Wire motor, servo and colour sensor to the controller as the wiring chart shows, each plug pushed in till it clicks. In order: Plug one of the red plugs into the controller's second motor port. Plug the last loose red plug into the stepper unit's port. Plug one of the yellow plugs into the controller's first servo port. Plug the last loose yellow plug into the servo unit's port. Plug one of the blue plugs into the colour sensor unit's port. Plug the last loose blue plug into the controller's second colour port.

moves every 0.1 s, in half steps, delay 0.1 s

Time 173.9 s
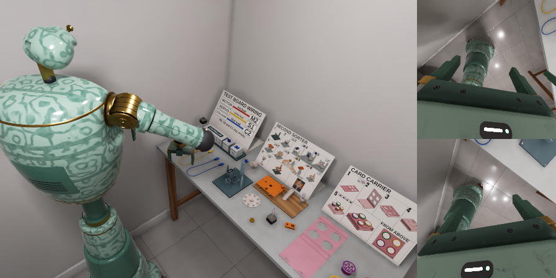C539 R474765521499600501599501490110e503678463 L394738535500600501600500491110e324687522

hold
B501500499
B503499495
R500500500 B505498490
B507496485
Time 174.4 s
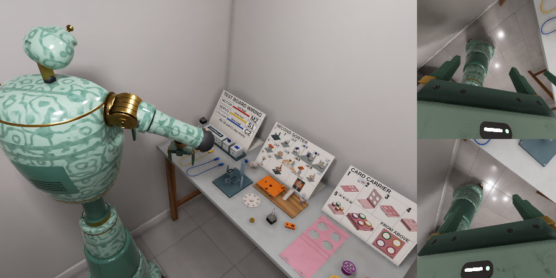C539 R474765520499600501599501489110e504678463 L395738536500600501599500490110e324687523

B510495480
B513494475
B515493471
B517492466
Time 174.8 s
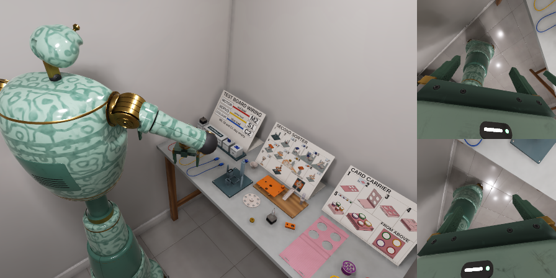C539 R482765518499600501599501483110e506678459 L404739539500600501599500483110e331687530

B520491462
B522490458
B524488454
B525487451
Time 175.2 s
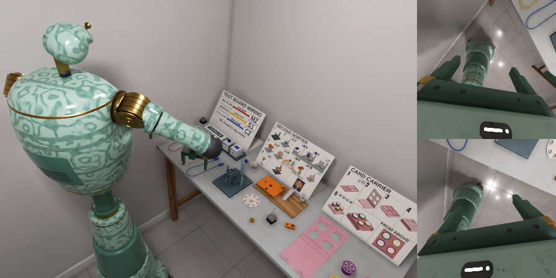C539 R493765514499600501596501472110e511678453 L418739543500600501596500472110e345687542

B526487448
B528486445
B529486443
B530485441
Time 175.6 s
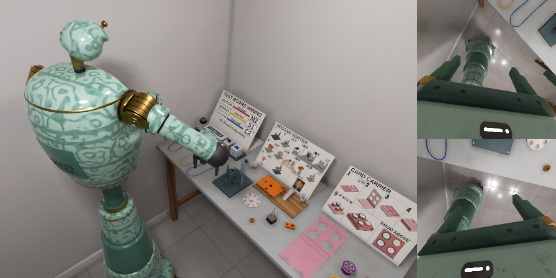C539 R509765506499600501590501457110e517678443 L439738546501600501591500458110e366687556

B531484439
B532484438
B532484438
B532484438
